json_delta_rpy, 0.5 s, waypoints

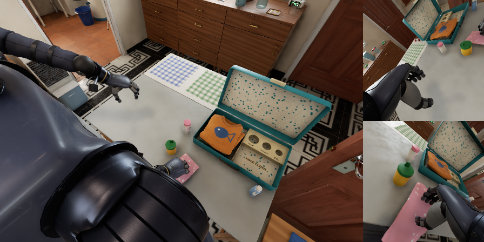R 259 -96 46, 3 -1 -100, 97 -25 3, 46, tips 15 16 124, 21 77 125, 4 78 125, -12 78 121, -27 80 109. L 377 256 202, 0 0 -100, -80 59 0, 61, tips 15 -9 125, 21 -85 125, 4 -86 126, -12 -85 122, -27 -88 109. Base. Camera 87 -258 765, 47 33 -82, 57 -82 -1

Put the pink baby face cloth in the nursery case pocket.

{"right": {"position": {"x": -2.8, "y": 2.7, "z": -24.3}, "rotation": {"roll": 0.2, "pitch": 0.4, "yaw": 0.0}, "thumb": {"thumb_x": 0.1, "thumb_y": -0.2, "thumb_z": 0.0}, "index": {"index_x": 0.0, "index_y": -0.7, "index_z": 0.0}, "middle": {"middle_x": 0.0, "middle_y": 0.1, "middle_z": 0.0}, "ring": {"ring_x": 0.0, "ring_y": -0.2, "ring_z": 0.0}, "little": {"little_x": 0.1, "little_y": 0.1, "little_z": 0.0}}, "left": {"position": {"x": 0.2, "y": -0.1, "z": 0.2}, "thumb": {"thumb_x": 0.1, "thumb_y": 0.3, "thumb_z": 0.0}, "index": {"index_x": 0.0, "index_y": 0.1, "index_z": 0.0}, "middle": {"middle_x": 0.0, "middle_y": -0.2, "middle_z": 0.0}, "ring": {"ring_x": 0.0, "ring_y": 0.1, "ring_z": 0.0}, "little": {"little_x": 0.1, "little_y": 0.9, "little_z": 0.0}}}
